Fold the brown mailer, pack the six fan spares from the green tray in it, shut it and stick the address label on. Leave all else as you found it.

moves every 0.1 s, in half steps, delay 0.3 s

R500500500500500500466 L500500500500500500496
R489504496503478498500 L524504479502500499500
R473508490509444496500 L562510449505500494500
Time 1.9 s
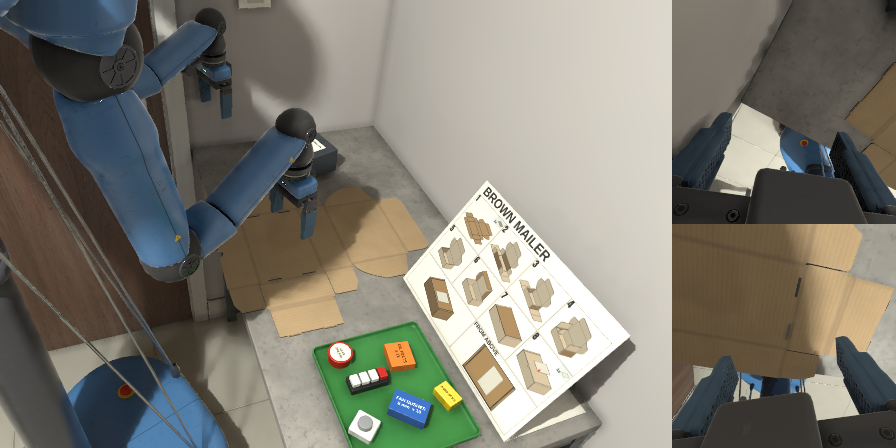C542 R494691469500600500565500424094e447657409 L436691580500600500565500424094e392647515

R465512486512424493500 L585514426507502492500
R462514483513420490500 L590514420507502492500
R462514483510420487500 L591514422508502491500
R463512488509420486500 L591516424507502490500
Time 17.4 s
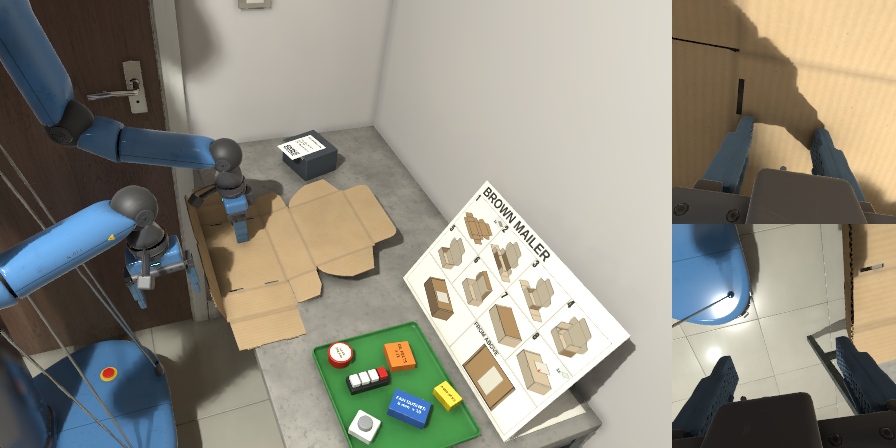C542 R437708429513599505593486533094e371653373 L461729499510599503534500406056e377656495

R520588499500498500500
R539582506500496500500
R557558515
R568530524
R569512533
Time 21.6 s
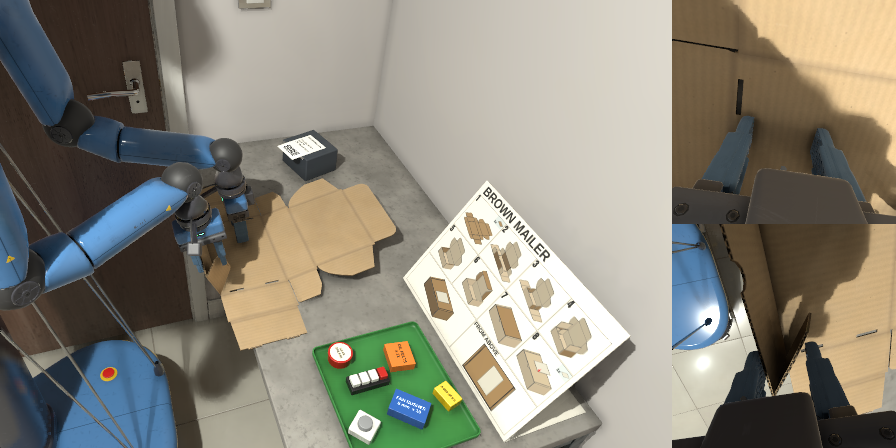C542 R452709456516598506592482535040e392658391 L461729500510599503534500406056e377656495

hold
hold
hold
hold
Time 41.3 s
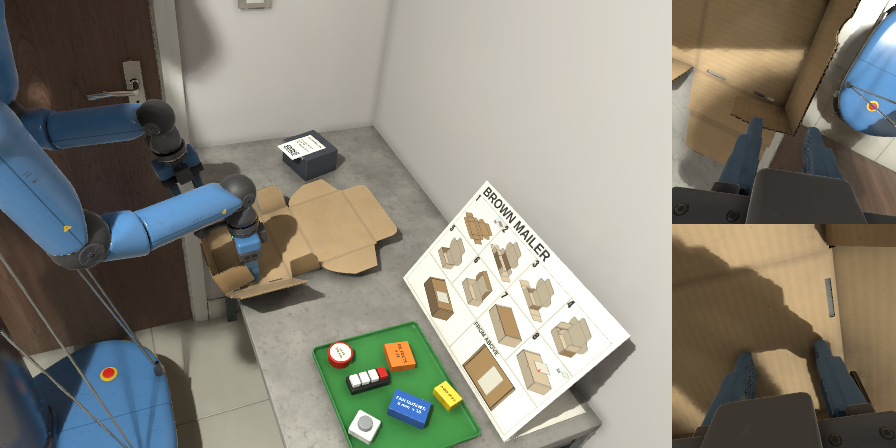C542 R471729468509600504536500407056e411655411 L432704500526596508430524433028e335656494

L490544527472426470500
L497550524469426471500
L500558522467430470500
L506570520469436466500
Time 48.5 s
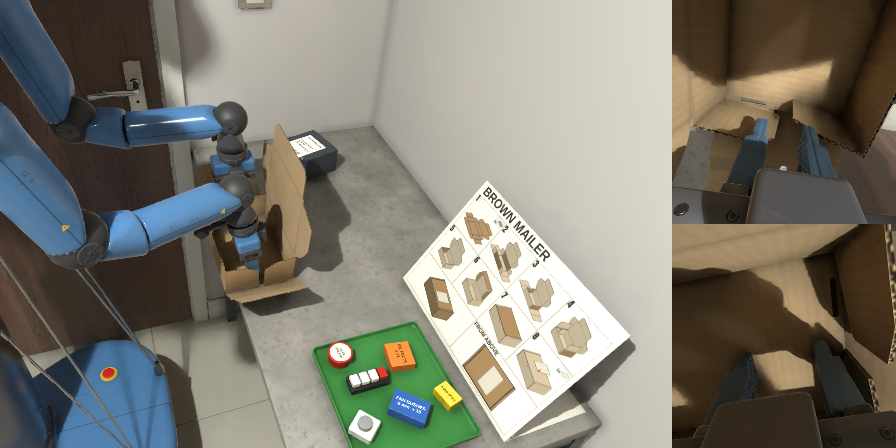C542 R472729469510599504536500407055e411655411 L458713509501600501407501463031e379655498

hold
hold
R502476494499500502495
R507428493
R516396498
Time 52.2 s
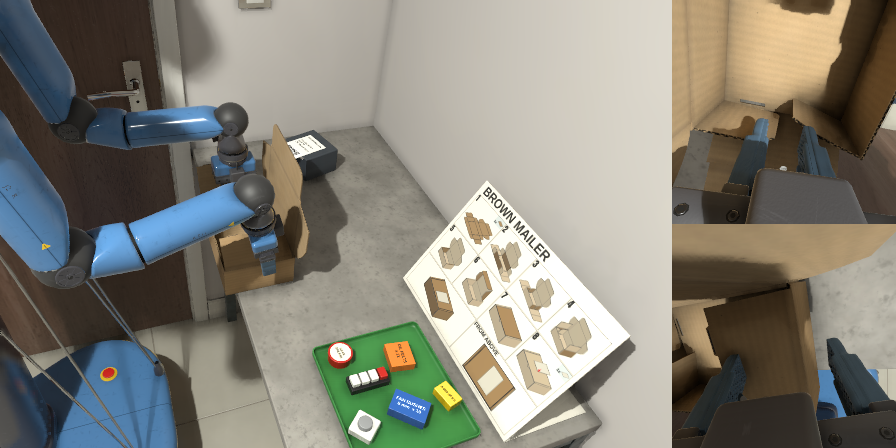C542 R479710462503595530535527410072e410656404 L458713509501600501407501463031e379655498

R505542496477500492489
R506536494478500493500
R503534495482498498490
R506534494488498504500
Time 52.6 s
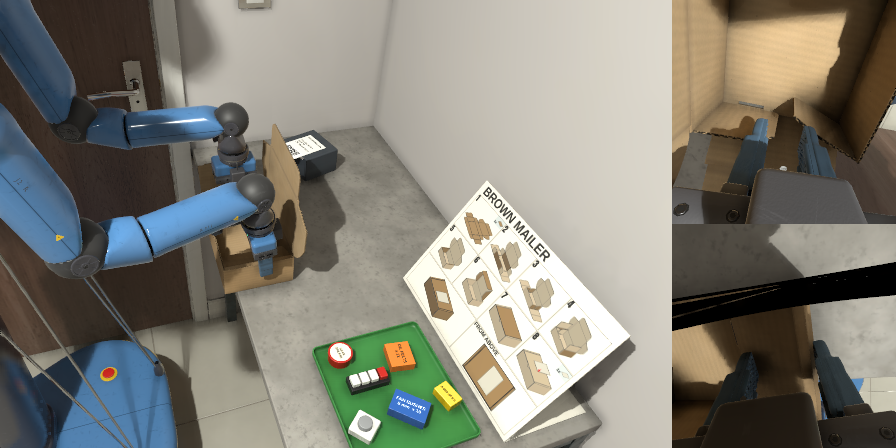C542 R479719463506599514536511407050e412655408 L458713509501600501407501463031e379655498

R506532494493500507491
R507524493498500506500
R506516494501498503490
R507506493500500500490
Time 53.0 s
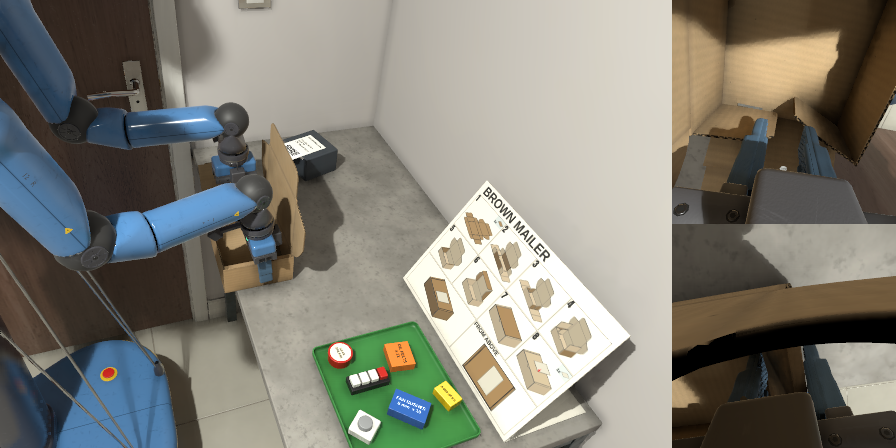C542 R480725461507600502536499407031e415654411 L458713509501600501407501464032e379655498

R506504494500500500490
R507502493500500500482
R506502494
R506502494
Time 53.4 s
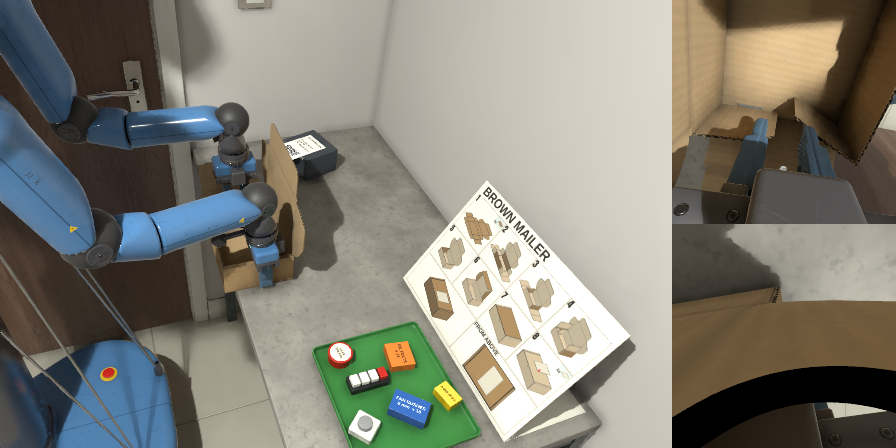C542 R481727459505600502536500407015e416654411 L458713509500600501407501464032e379655498

L501510503
L500474504500496500500
L498434506500486500505
L496426514499458494500
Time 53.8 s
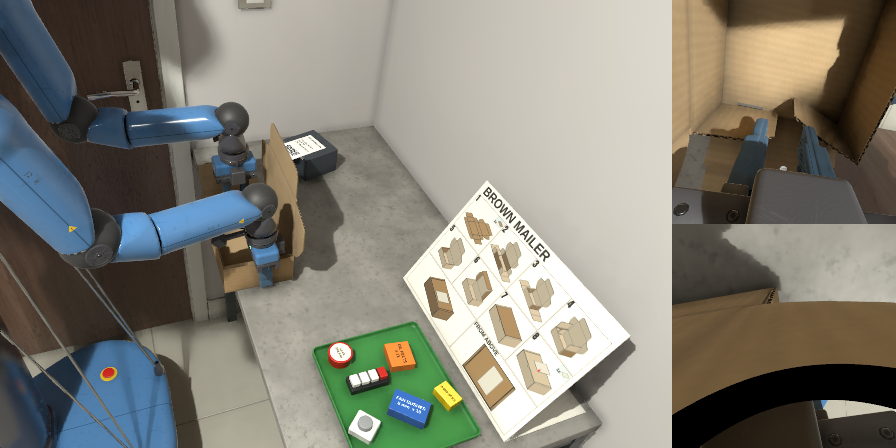C542 R481727459505600502535500406013e416654410 L458713509501600500407501464031e379655498

L491446525499434490500
L488466530498422489500
L489478531495420490500
L489486531493420488500
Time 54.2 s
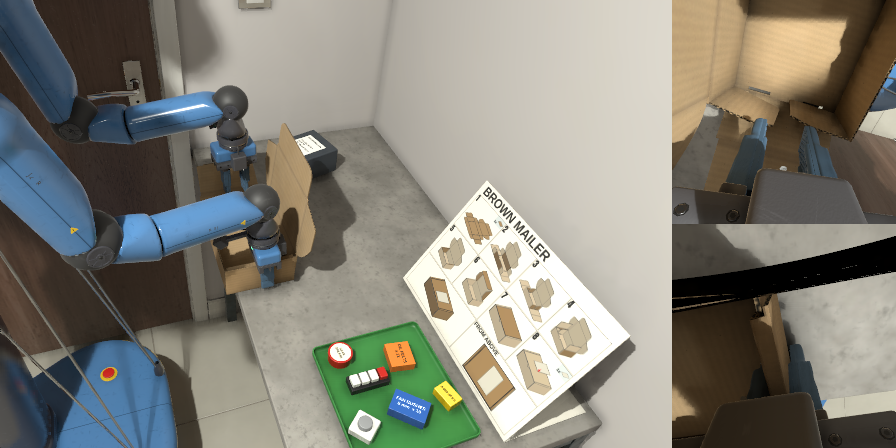C542 R481727458505600502536500407013e416654410 L457701512503600500417503444033e377656498

L491486530493422488500
L489488528490422489500
L491486530489422488500
L491486530486422489500
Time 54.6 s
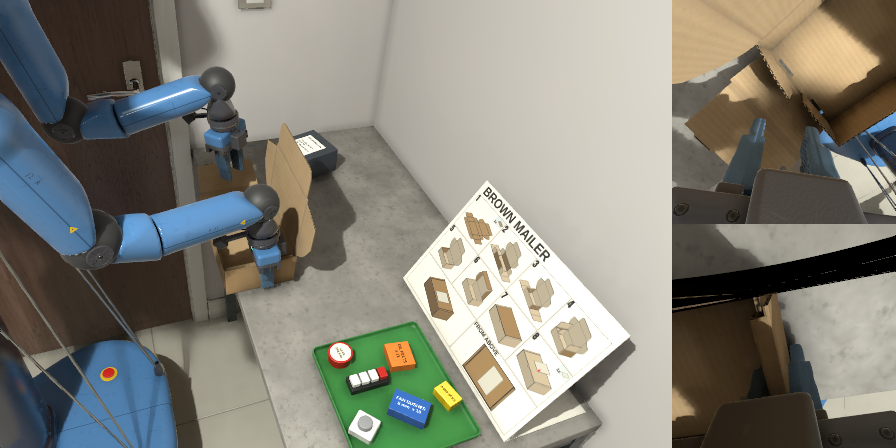C542 R481727458505600502536500407013e416654410 L455696519512599501465505406036e372657499

L490488527486428489500
L494494517493456493500
L498498506498486499500
hold
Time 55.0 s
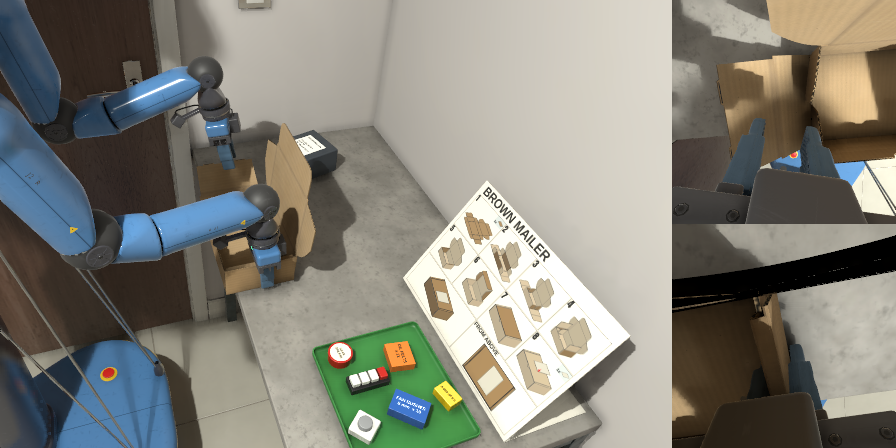C542 R481727458505600502536500407013e416654410 L453693525520598501524496403036e368657499

L500500500500500500500
hold
B504497500
B510491500
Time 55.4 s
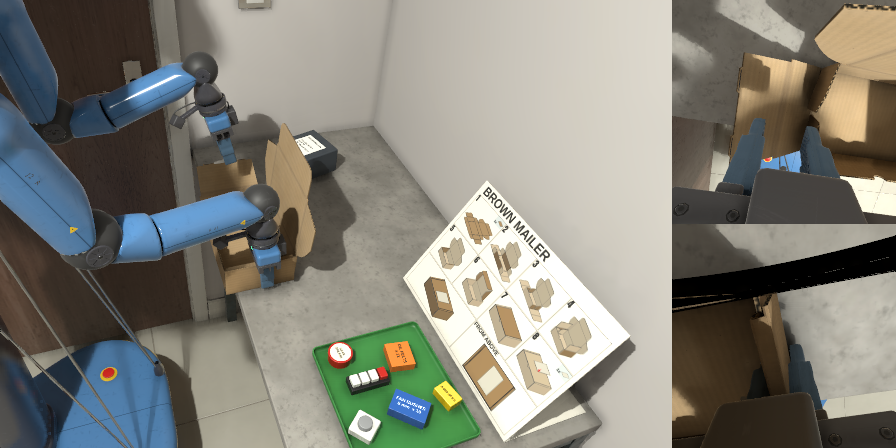C542 R481727458505600502536500407013e416654410 L452693527522598501537493407036e367657499

L504502498 B516485500
B522481500
B527477500
B530473500
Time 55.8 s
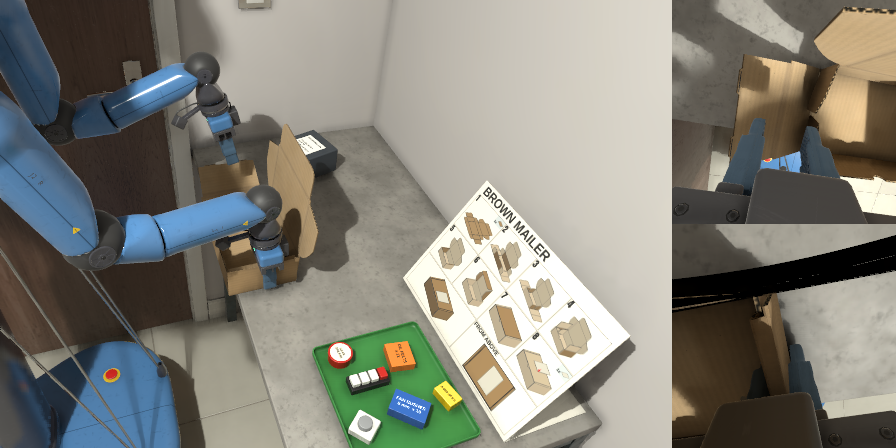C542 R485727457505600502536500407013e420654408 L456693525522598501537493407036e372657497

B532471500
B533471500
B533471501
B531473501
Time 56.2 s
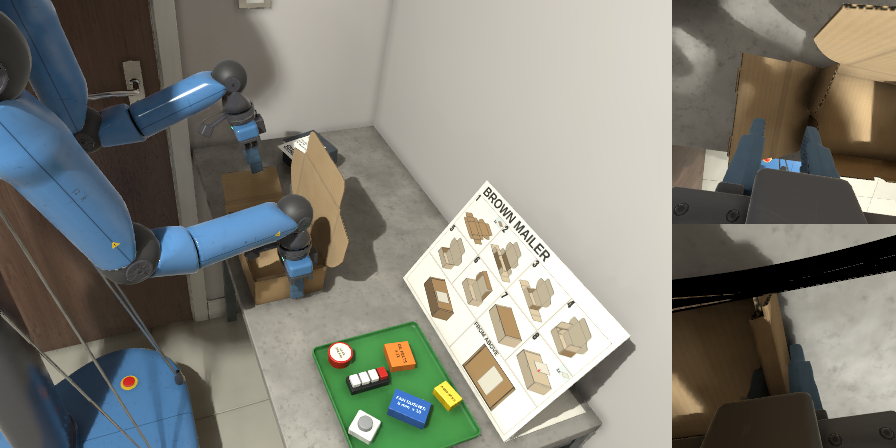C542 R503727450505600502536500407013e437654402 L473693518522598501537493407036e388657491

B528476500
B523480500
B518484500
B511490500
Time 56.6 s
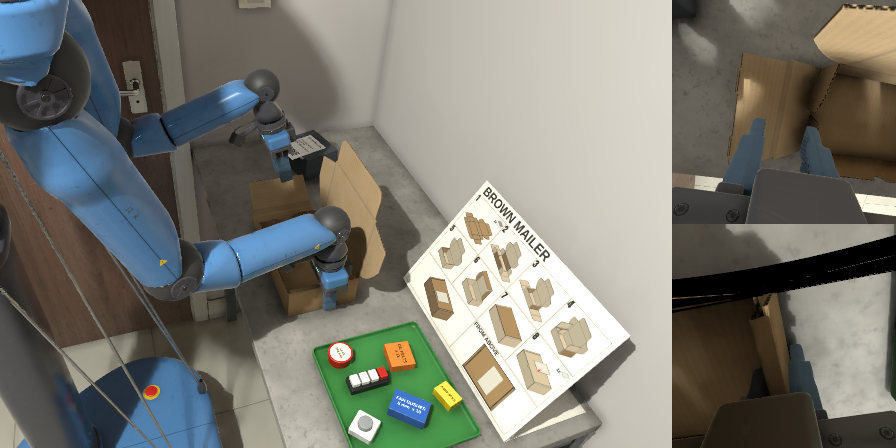C542 R520727444505600502536500407013e454654396 L491693512521598502537493407036e406657484

B505496500
hold
hold
hold
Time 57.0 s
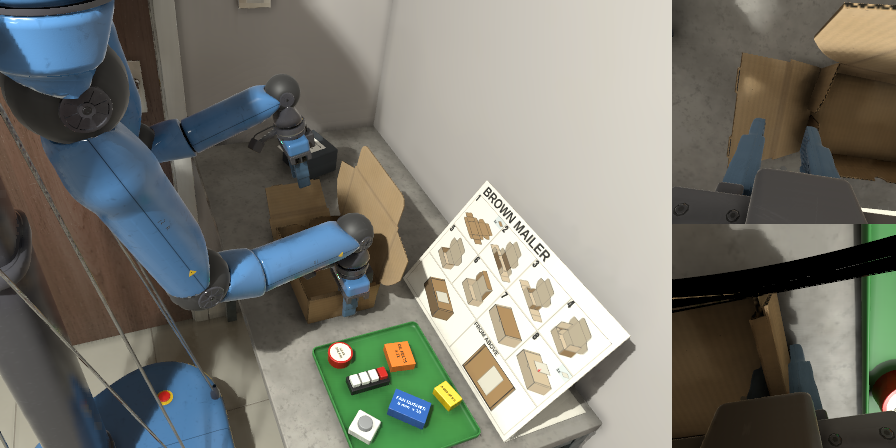C542 R527727441505600502536500407013e461654393 L498693509521598502537494407036e412657482

hold
hold
R501500498 L492512531489500498494
L482522565479500496500
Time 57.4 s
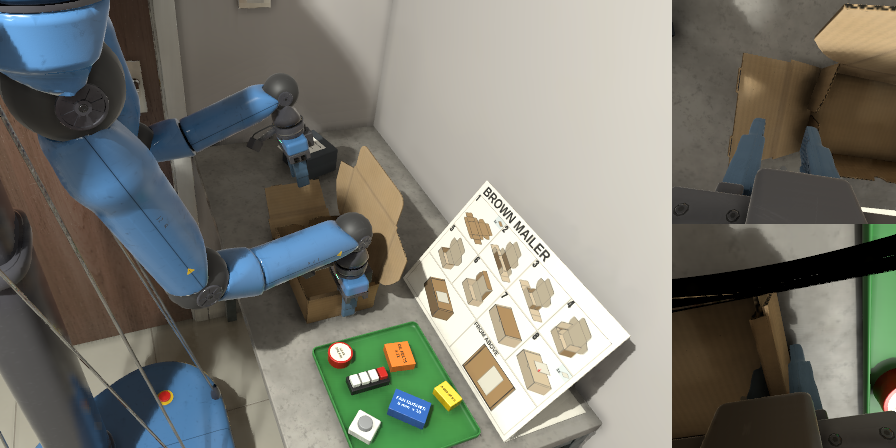C542 R526727442505600502536500407013e461654393 L497693510522598501537493407036e412657482

L478526579475500494500
L477528576477500492505
L482542562482500495500
L488554545488500497500
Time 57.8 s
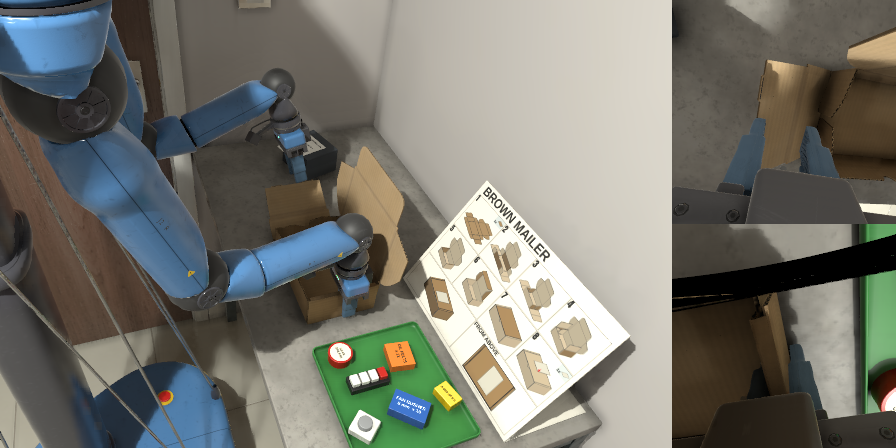C542 R527727441505600502536500407013e461654393 L494697521524596489536480409030e414657485

L495552523494500498500
L499542502498500499510
L509512479
L515482462502500501514
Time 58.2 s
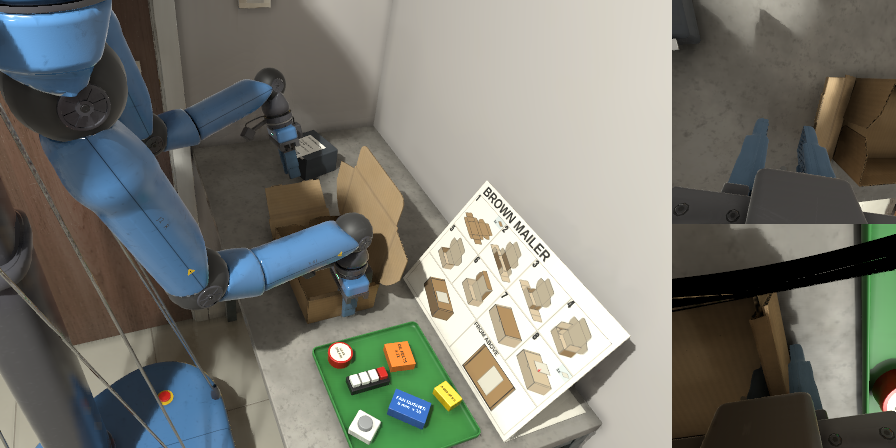C542 R526727441505600502536500407013e461654393 L491708531527594478535469412030e416656491

L514466459
L512466463500500500512
L514468464
L516472460500500500508
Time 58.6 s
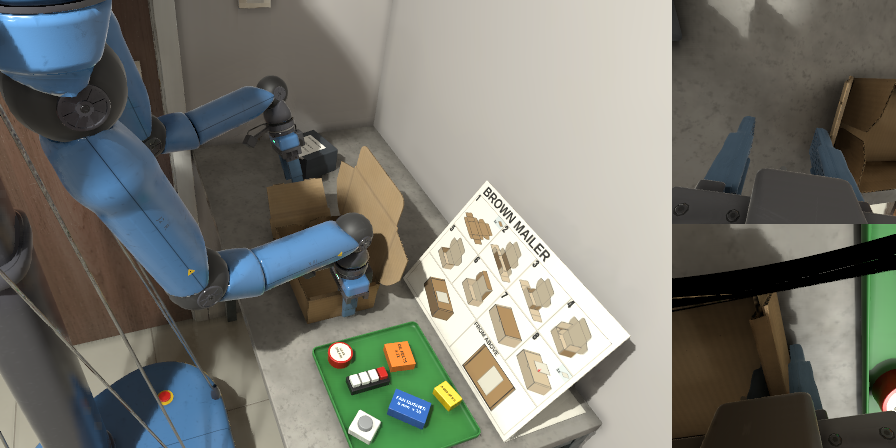C542 R526727441505600502536500407013e461654393 L494706525527594478535470411054e415656488

L519478455
L521482449
L523488441504498498500
L526496434508498495500
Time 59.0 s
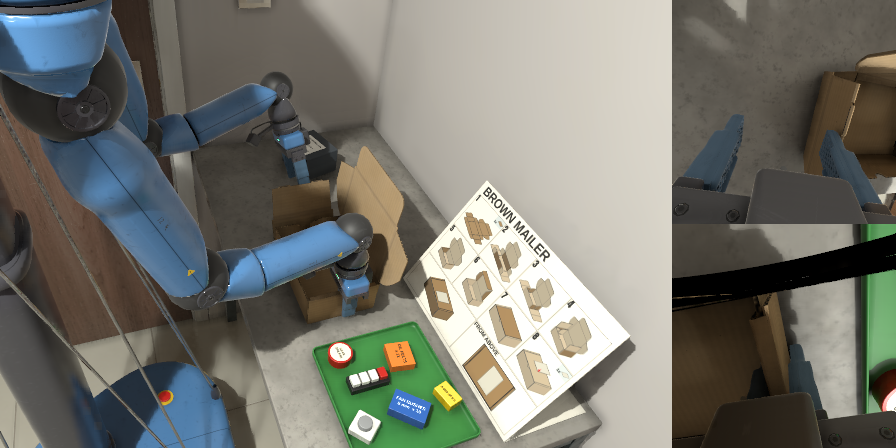C542 R526727441505600502536500407013e461654393 L497700516527594479535470411074e414657486

L526510434506500499500
L525524440501500503505
L521538449497502505500
L518548457496502507495
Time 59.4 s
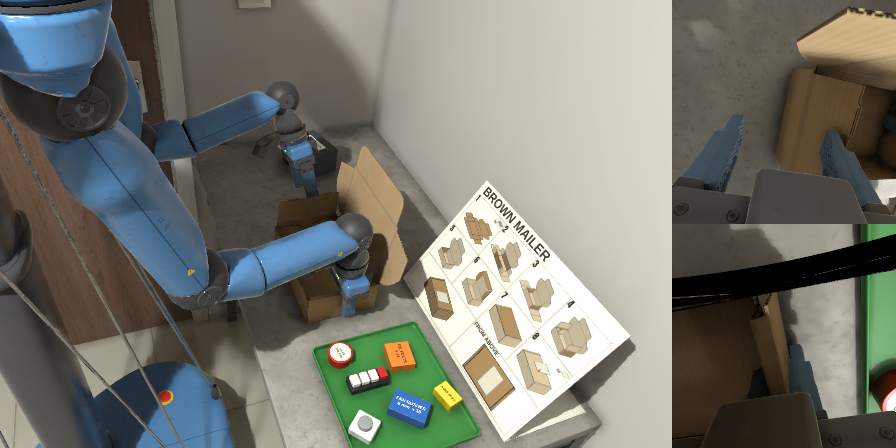C542 R526727441505600502536500407013e461654393 L503699502528594483536473411074e413657482

L517550463497502508500
L514548466501504510484
L507546478510502511500
L502542494517502511476
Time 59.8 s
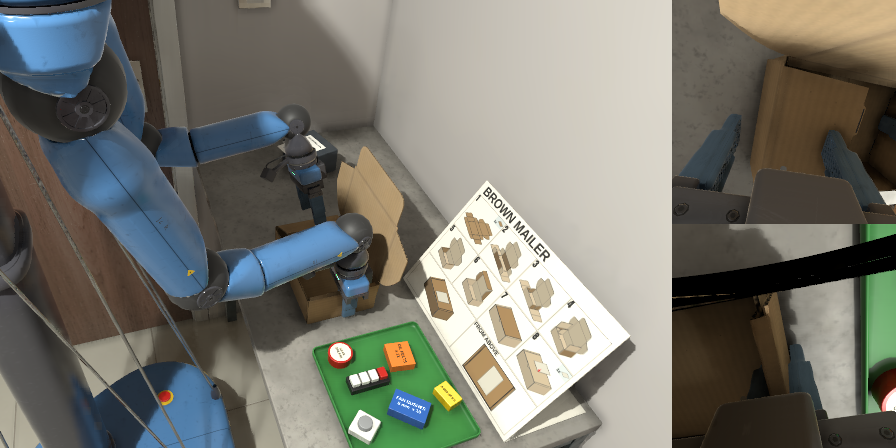C542 R526727441505600502536500407013e461654393 L507709492523595481536473411078e416657482

L497538505521500511500
L497540505522500510488
L497536508520500510500
L497534505514500511490
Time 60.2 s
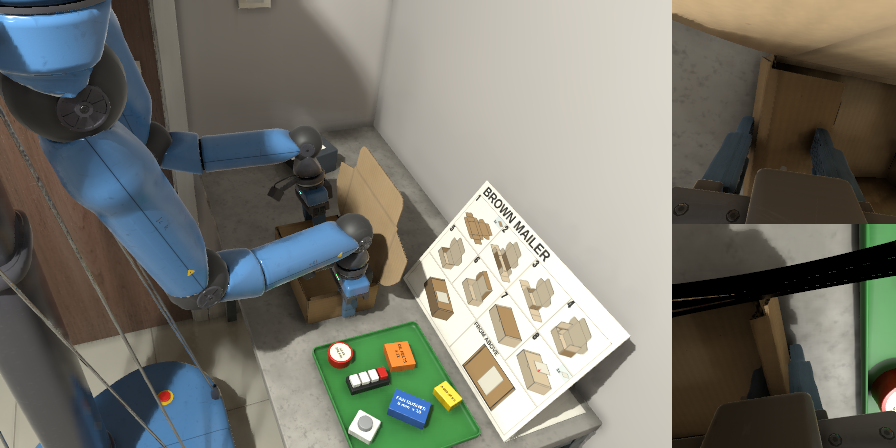C542 R526727441505600502536500407013e461654393 L508718490515599491537487408054e421656481

L496532507508500510500
L497532505500500507490
L498524506
L498518506497500501490
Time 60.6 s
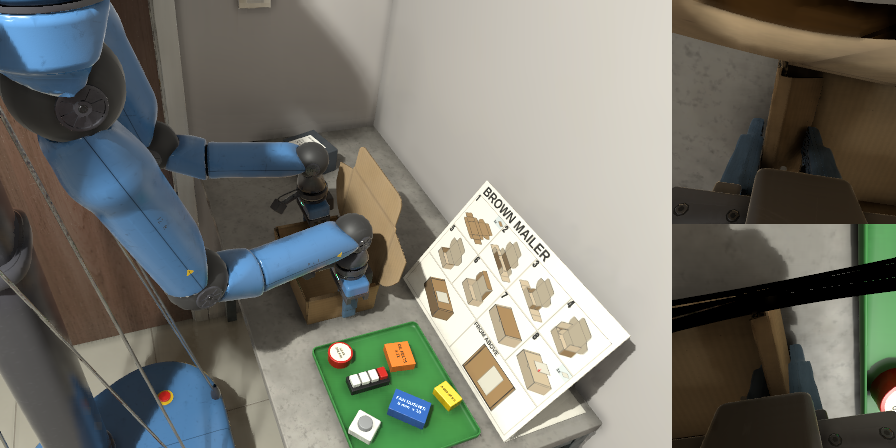C542 R526727441505600502536500407013e461654393 L507724492507600503537501407037e424655480

L496510509500500500488
L495510511502500501490
L495510511503498502490
L495510511503498502490
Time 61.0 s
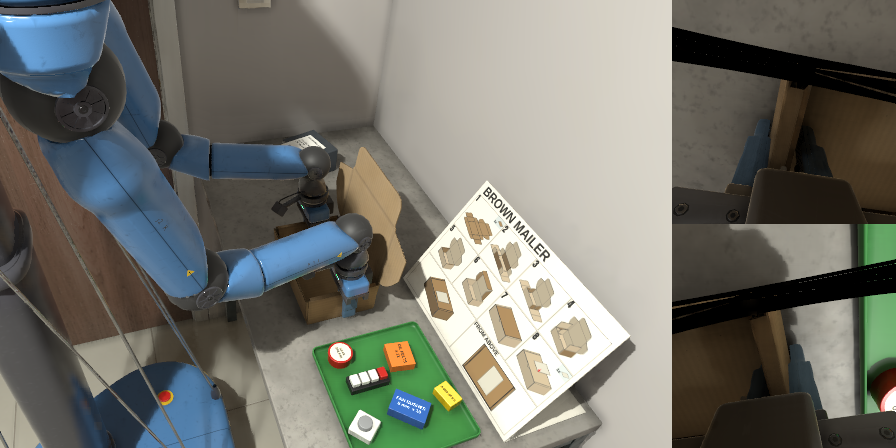C542 R526727441505600502536500407013e461654393 L506726493506600501537499407024e425655481

L496510509503500502491
L496508507503500502492
L497508505502498501492
L497508505502498501492
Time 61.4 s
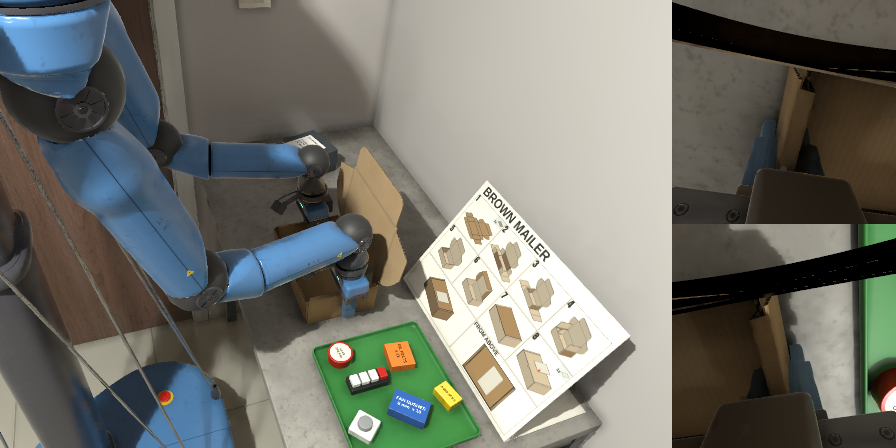C542 R526727441505600502536500407013e461654393 L506726494506600501537499407016e425655481

L497508505502498501493
L498508503502498501493
L498508503500498500493
hold
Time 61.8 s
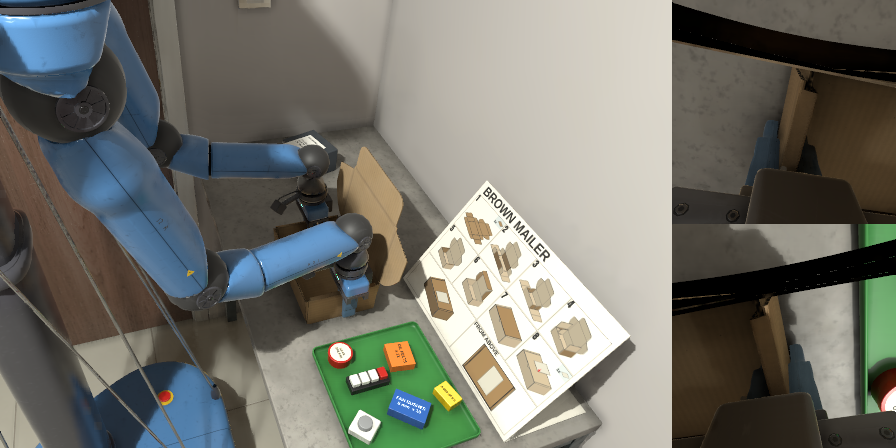C542 R526727441505600502536500407013e461654393 L506726495505600502537500407013e425655481

hold
R500510500502498494507 L500518500503498495507
R502518497507498485500 L501524498507500485500
R502520497512498474500 L501526498510500473500
R498518496514498464507 L497522498513498465507
R493514496516498460500 L492518497515498462500
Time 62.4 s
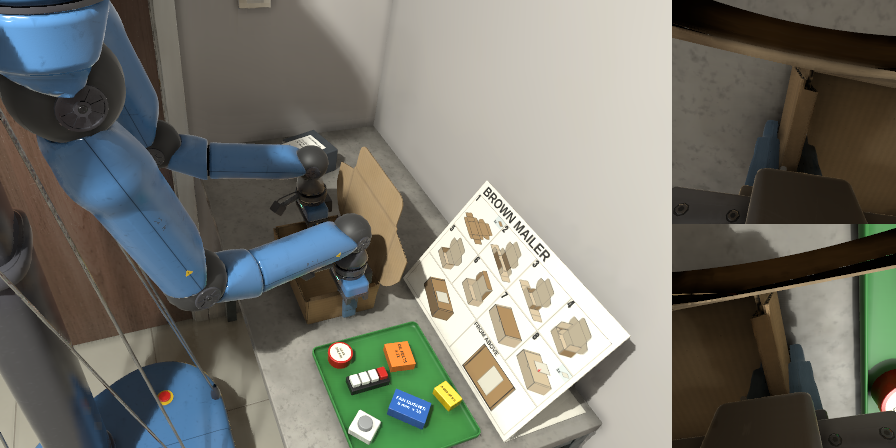C542 R527727441510599504536500407014e459654392 L506727495510599504537500407014e423655481

R493512496515498462507 L492510497516498460500
R493516493514498464500 L492514497516498465500
R494520494513500465500 L497518498514500466500
R495522497511498476500 L496520500509500475500
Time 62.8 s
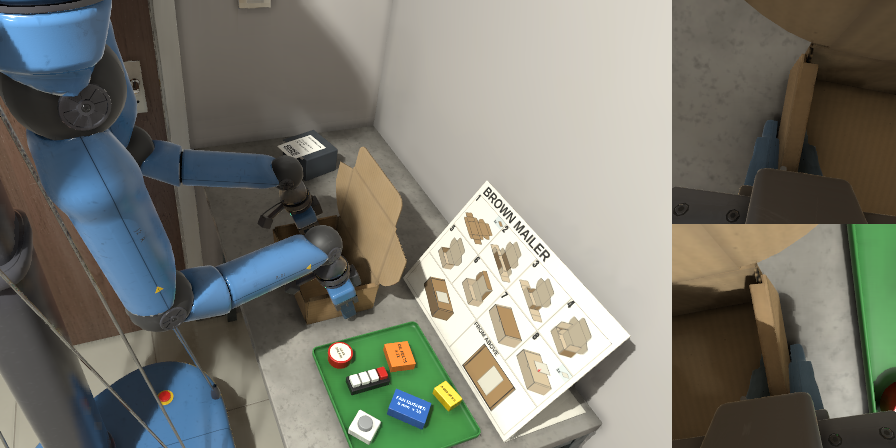C542 R527728441536592515537500407014e446658383 L506728495536592515537500407014e407658478

hold
hold
hold
R493532493503498488508
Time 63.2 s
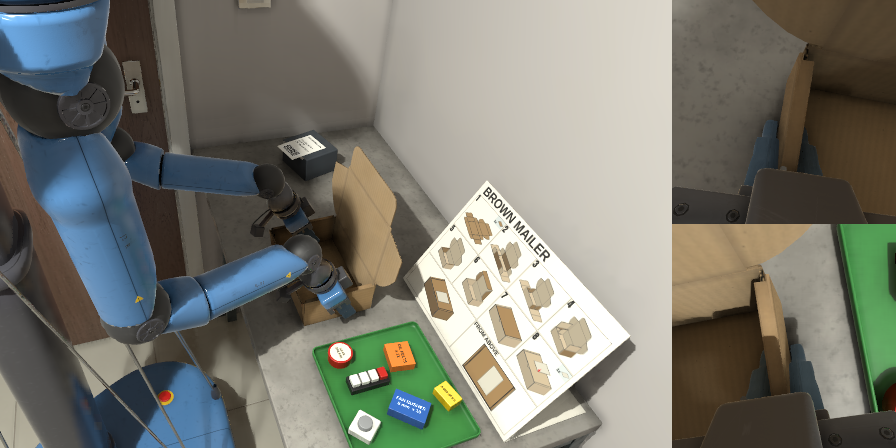C542 R527726441546587519537501407014e442658379 L507727494546587518537499407014e402658478

R493536493
R492538495
hold
hold
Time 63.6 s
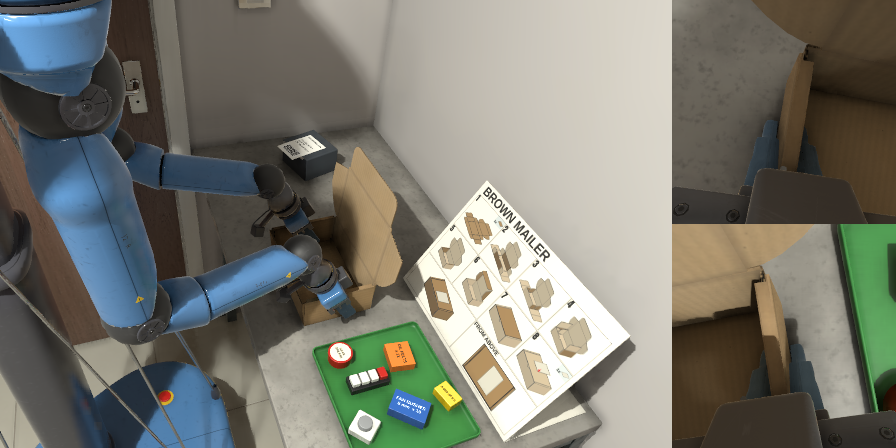C542 R527727441546587519537500407014e442658379 L506727494546587518537500407014e402658478

hold
hold
hold
hold
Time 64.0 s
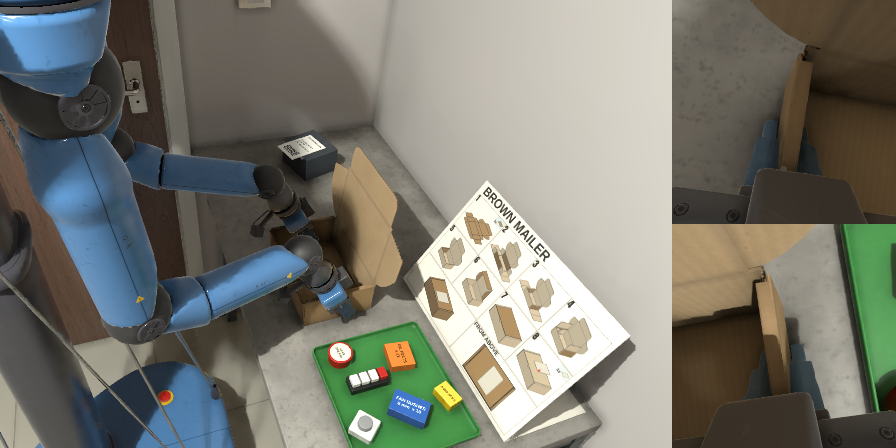C542 R527727441545587519538501407015e442658379 L506727494546587518537500407014e402658478

hold
hold
hold
hold
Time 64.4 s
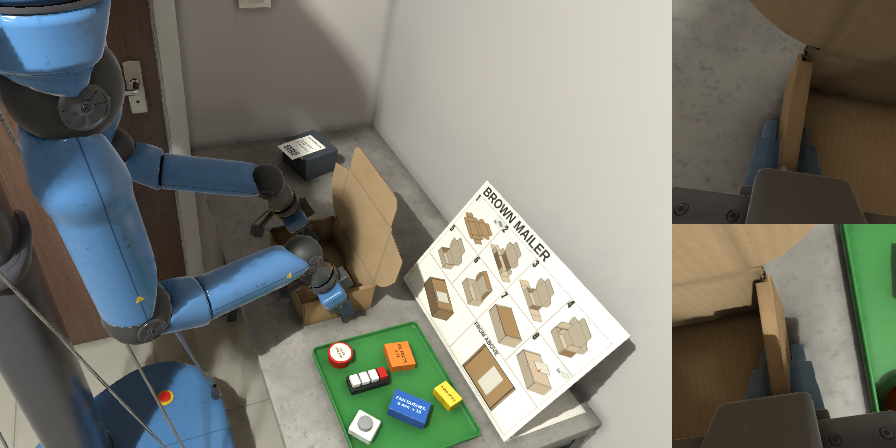C542 R527727441545587519538501407015e442658379 L506727494546587518537500407014e402658478

hold
hold
hold
hold
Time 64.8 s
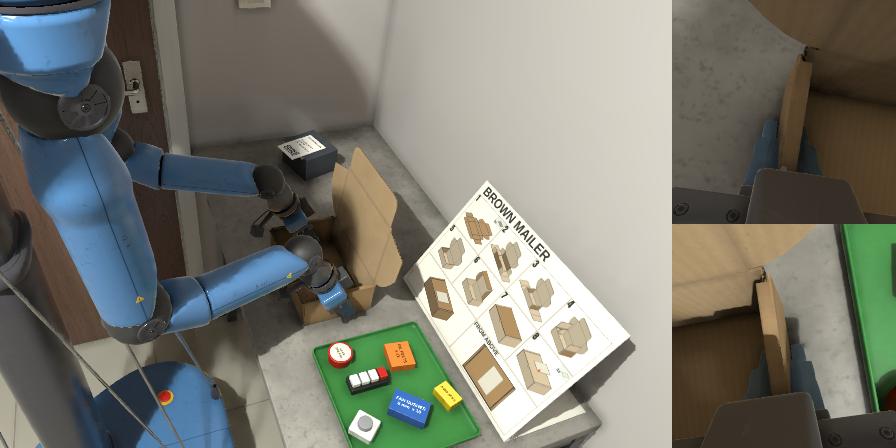C542 R527727441545587519538501407015e442658379 L506727494546587518537500407014e402658478

hold
hold
hold
hold
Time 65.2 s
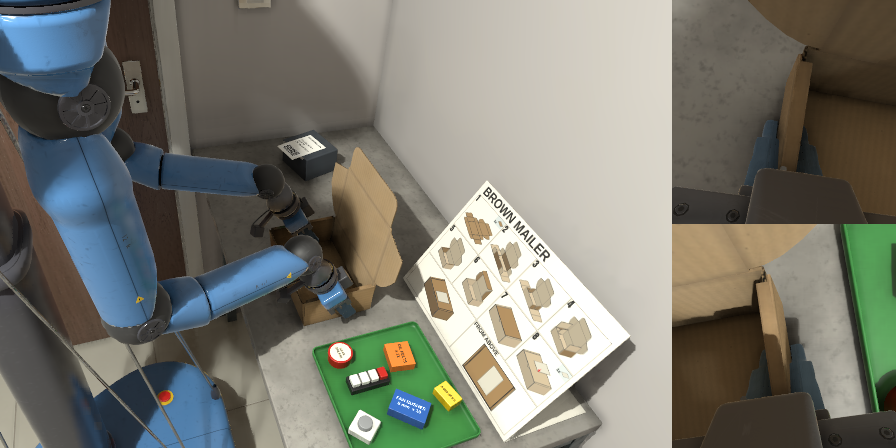C542 R527727441545587519538501407015e442658379 L506727494546587518537500407014e402658478

hold
hold
R498520496502500494490 L498514499503500495490
R501506498501500498515 L502504497500500500516
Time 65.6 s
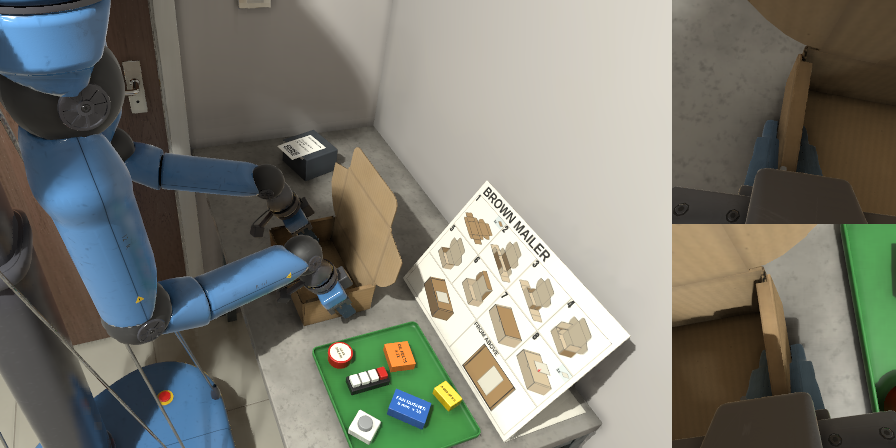C542 R527727441545587519538501407015e442658379 L506727494546587518537500407014e402658478

R504502500503498499500 L504502498
hold
hold
R500506500502500497500
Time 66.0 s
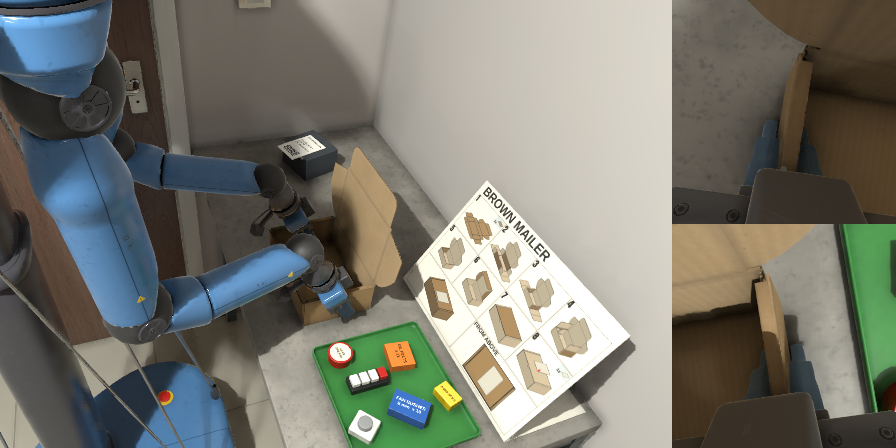C542 R527727441543588518538501407014e442658379 L506727494544588517537500407014e402658478

hold
R498500499500500500500
R491460496493500510500
R482416491488500523537 L499498502500500500500
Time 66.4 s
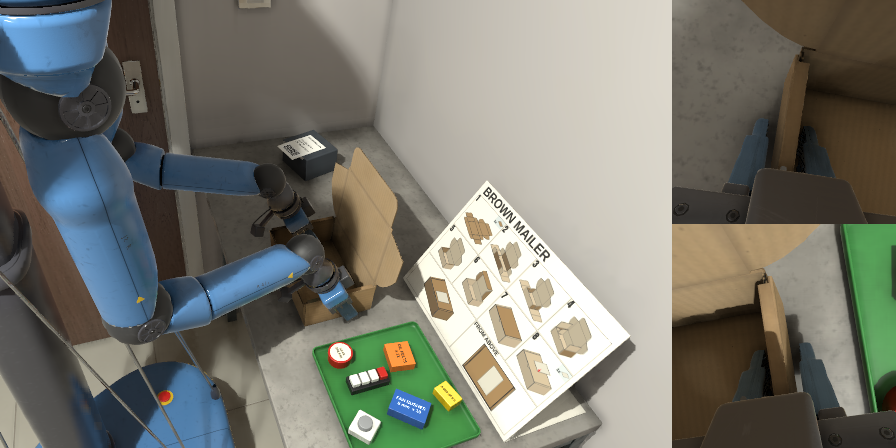C542 R527726441544587520538501408030e442658379 L507726494546587518537499407030e402658478

R480402480486498529500 L490462501497498512500
R486414462487492527500 L481422497493498522500
R499458431488482518500 L476404496491504525500
R513500402488472511500 L474406500493512529510
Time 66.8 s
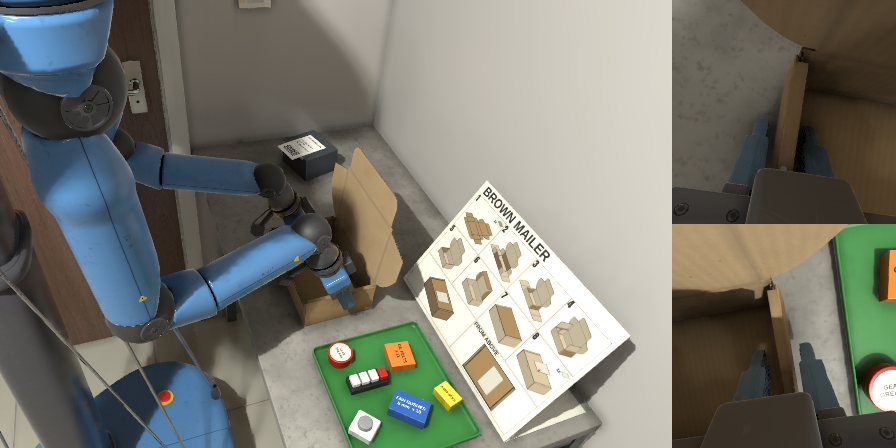C542 R524711439531594513539500408030e444658381 L506723494542589517537500407030e402658478

R519520386490468508500 L470432509500536529500
R520522384493468507500 L467462522506562523500
R520520387493468507500 L464476529509576520500
R519520389493466507500 L465482532507578519500
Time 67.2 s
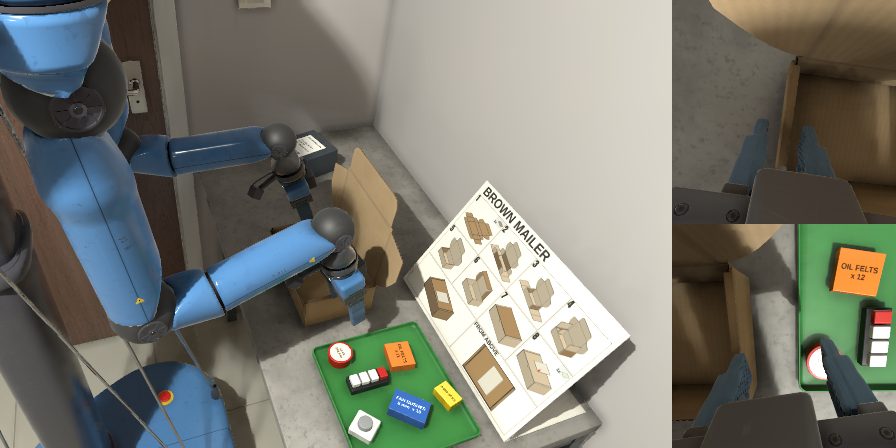C542 R526708420519598510556498417067e443658379 L500704494525596509524503403031e407658478

R519520389493466507500 L466484530504578517500
R520520387494468506500 L465486528503580514500
R522520385494468506500 L467486526502580511500
R519520393496468507500 L467484529500580512500
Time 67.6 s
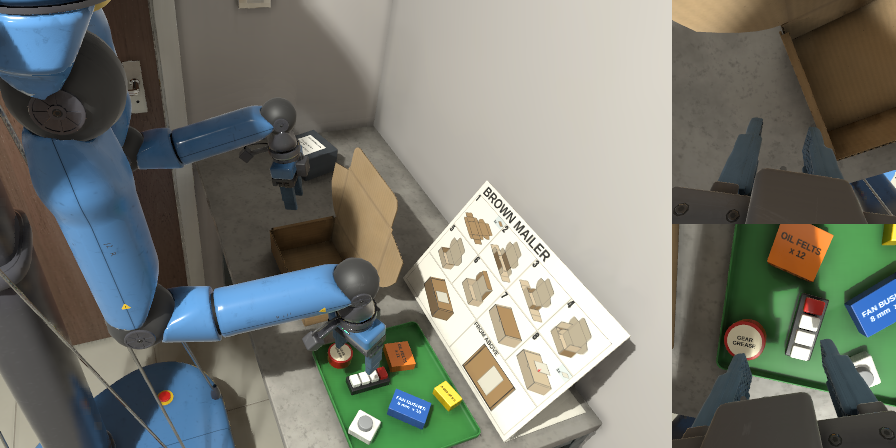C542 R530712395511599510575499434067e445658378 L492700501515599502465507407040e408658479

R511512435497480505500 L467484529500580512500
R504504479497494501500 L468486527497574508500
R499500497 L479492518497546505500
hold
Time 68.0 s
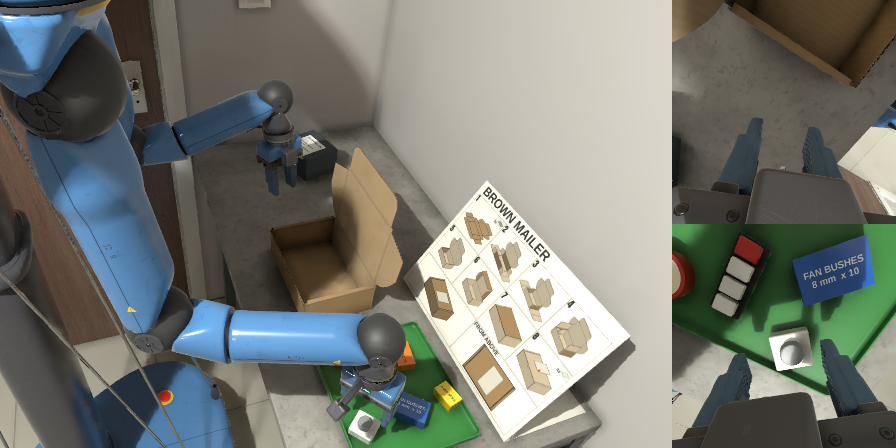C542 R534716374504599510587501451067e451657376 L485696507506600496417502445040e409658481

hold
L501500498
hold
hold
